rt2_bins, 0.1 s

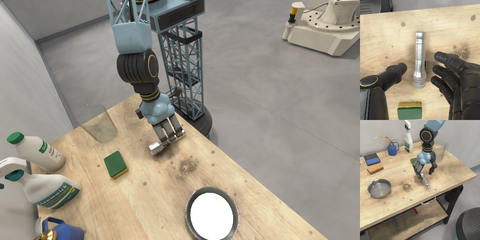R 414 556 87, -4 5 -100, 14 99 4, 54, tips 0 -40 176, 30 37 178, 0 37 178, -30 37 178. Camera 558 922 581, -33 -56 -76, -77 63 -13

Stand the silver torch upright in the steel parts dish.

0 128 128 123 126 126 129 165 128 128 128 128 128 128 128 128 128 128 128 128
